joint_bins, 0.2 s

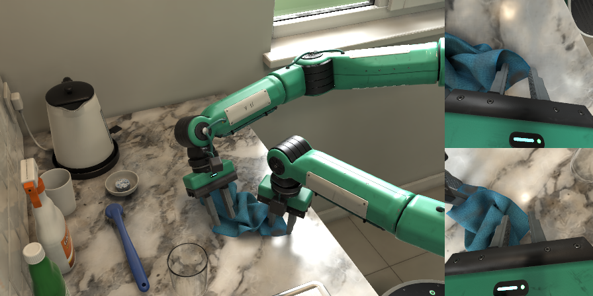R joints 73 39 -73 59 -73 86 -86, 718 -282 952, -12 51 -85, 97 22 0, 30. L joints 81 -18 -93 51 -97 83 -72, 595 -231 926, 0 -1 -100, -63 78 -1, 34. Torso joints 680. Camera 964 335 1697, -28 -72 -63, -93 37 0

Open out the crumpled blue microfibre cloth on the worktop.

129 122 128 118 127 129 124 69 128 128 128 128 128 128 128 79 128
